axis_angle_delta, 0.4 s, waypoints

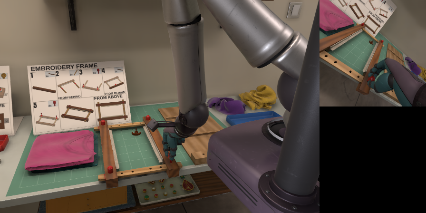R 368 148 68, 3 0 -100, 99 -11 3, 8, tips 15 35 125, 24 57 125, 5 60 125, -10 43 56, -22 42 51. Base. Camera -244 441 538, 85 -35 -40, -37 -93 2

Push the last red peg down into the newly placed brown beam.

position: 0.0 0.0 -0.6; gripper: 0.0; thumb: 0.0 1.6 -0.5; index: -0.2 -0.6 -0.2; middle: 0.0 -1.2 -0.6; ring: 0.0 -0.1 0.0; little: 0.0 0.0 0.0
base: 0.0 0.0 0.0
